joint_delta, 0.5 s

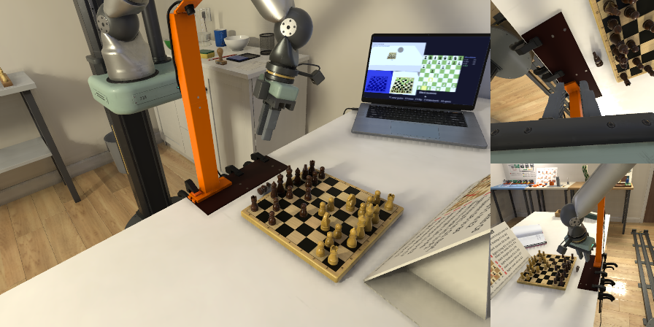R joints -18 47 -5 91 -16 54 -44, 572 76 861, -10 -31 -94, 93 -36 2, 21. Torso joints 530. Camera 1032 -346 1169, -67 52 -53, 65 76 -7

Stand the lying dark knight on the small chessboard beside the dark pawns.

R339661295427454482383500 T501
